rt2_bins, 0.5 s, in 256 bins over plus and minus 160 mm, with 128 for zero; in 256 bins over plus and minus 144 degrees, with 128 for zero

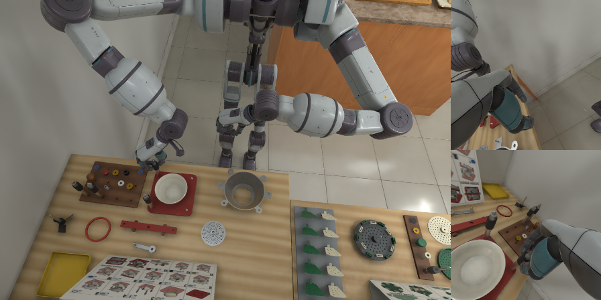R 533 -367 132, -1 0 -100, 34 -94 -1, 18, tips 20 37 153, 34 77 155, 8 75 153. L 379 -79 197, -1 -3 -100, 3 100 -3, 23, tips 21 -28 153, 22 -88 154, 9 -54 93. Base. Camera 996 -62 1113, -50 -2 -87, -10 99 3

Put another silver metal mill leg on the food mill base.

0 129 128 129 128 127 182 204 128 124 128 128 130 128 128 132 128 128 128 128 128 128 128 205 128 128 128 128 128 128 128 128 128 128 128 128
